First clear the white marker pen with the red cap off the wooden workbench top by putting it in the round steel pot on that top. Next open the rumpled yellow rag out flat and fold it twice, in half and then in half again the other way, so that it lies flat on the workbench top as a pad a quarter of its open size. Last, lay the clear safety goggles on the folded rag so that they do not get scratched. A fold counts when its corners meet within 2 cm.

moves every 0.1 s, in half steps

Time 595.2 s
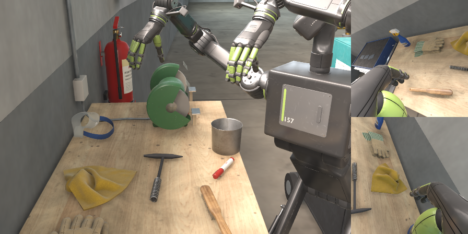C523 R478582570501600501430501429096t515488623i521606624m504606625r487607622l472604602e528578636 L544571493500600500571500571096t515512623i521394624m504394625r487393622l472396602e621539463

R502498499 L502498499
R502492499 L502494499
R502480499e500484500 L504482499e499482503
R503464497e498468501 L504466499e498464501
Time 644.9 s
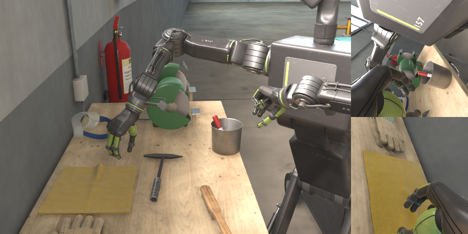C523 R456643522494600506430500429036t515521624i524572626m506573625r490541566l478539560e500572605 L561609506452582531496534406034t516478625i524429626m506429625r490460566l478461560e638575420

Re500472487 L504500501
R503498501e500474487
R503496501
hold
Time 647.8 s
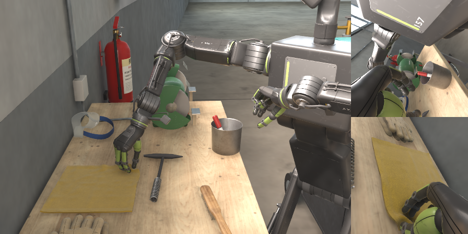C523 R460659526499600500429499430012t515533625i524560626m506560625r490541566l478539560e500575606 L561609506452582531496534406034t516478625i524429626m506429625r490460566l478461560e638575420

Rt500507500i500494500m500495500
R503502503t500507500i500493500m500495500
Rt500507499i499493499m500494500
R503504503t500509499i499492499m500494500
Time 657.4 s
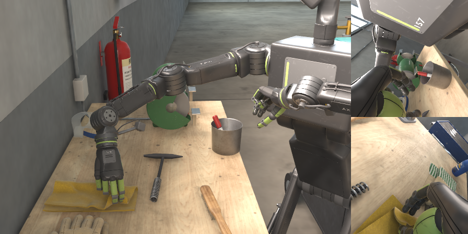C523 R456654477500600500523500403021t515526624i524560625m506564625r490540566l478539560e497593555 L561609506452582531496534406034t516478625i524429626m506429625r490460566l478461560e638575420

Rt500505500i500495500m500495500
Rt500505500i500495500m500495500
Rt500505500i500495500m500495500
Rt500505500i500495500m500495500
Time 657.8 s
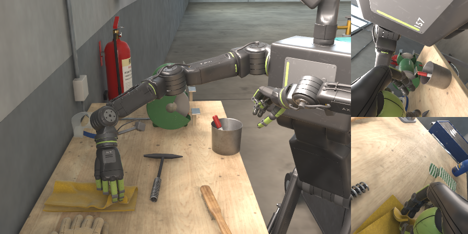C523 R456654477500600500523500403011t515531625i524555626m506558625r490540566l478539560e497593555 L561609506452582531496534406034t516478625i524429626m506429625r490460566l478461560e638575420

Rt500505500i500494500m500495500
Rt500506500i499494499m500495500
Rt500507499i499493498m500494499
Rt500508499m500494499
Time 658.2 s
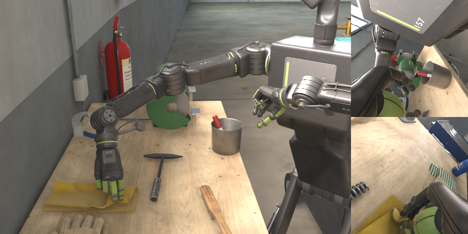C523 R456654477500600500523500403005t515533625i525552626m506554626r490540566l478539560e497593555 L561609506452582531496534406034t516478625i524429626m506429625r490460566l478461560e638575420

Rt500503499i499496499m500493499
Rt500509498i498496499m499496498r500500499
Rt501516495i497492497m499494496r500500497l501501498
Rt502521493i497490496m499492495
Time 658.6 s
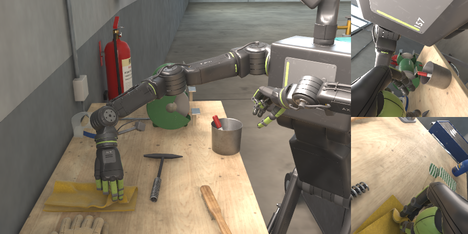C523 R456654477500600500523500403003t515533625i524551626m506551626r490540565l479539559e497593555 L561609506452582531496534406034t516478625i524429626m506429625r490460566l478461560e638575420

Rr500500497l501500497
Rr500500497l500500498
Ri496492497r500500497l500500498
Rr500500497l500500498
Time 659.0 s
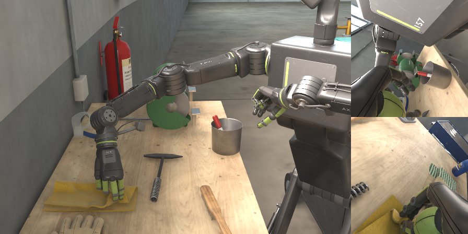C523 R456654477500600500523500403001t515534625i525550626m507551626r490540561l479540556e497593555 L561609506452582531496534406034t516478625i524429626m506429625r490460566l478461560e638575420

Rr500500497l501501498
Rl500501498
R505494502r500501498l500501498
R510482511500498500500r500501498l500500498
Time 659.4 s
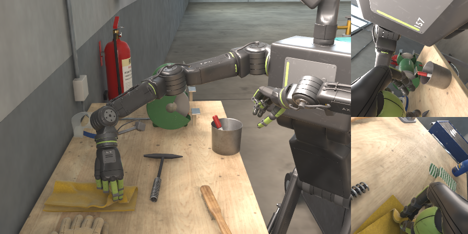C523 R456654477500600500523500403001t514534625i524550626m507551626r490540559l479541553e497593555 L561609506452582531496534406034t516478625i524429626m506429625r490460566l478461560e638575420

R514466521500496500500l500501498e489478527
R517452530500494500500r500501499
R520446533500494500500l500501499
R523444534500494500500r499501499
